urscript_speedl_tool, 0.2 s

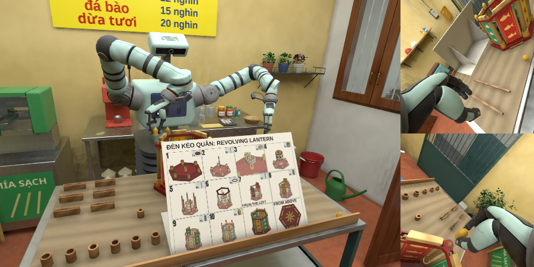R -150 268 784, -1 99 -12, -92 -6 -39, 5, tips 14 26 104, 14 50 106, 6 38 53. L 313 318 1030, 0 100 0, 12 0 99, 29, tips 12 -19 104, 17 -60 106, 3 -60 105. Base. Camera 510, 1 33 94, 100 -3 0

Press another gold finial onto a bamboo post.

speedl(in_tool([0.006, -0.040, 0.044, 0.00, 0.00, 0.00]), a=5) # right
rq_move(255) # right
set_thumb([0.000, 0.000, 0.000]) # right
set_index([0.000, 0.000, 0.000]) # right
set_middle([0.000, 0.000, 0.000]) # right
speedl(in_tool([0.001, 0.002, -0.001, 0.00, 0.00, 0.00]), a=5) # left
rq_move(163) # left
set_thumb([0.000, 0.000, 0.000]) # left
set_index([0.000, 0.000, 0.000]) # left
set_middle([0.000, 0.000, 0.000]) # left
set_base([0.000, 0.000, 0.00])
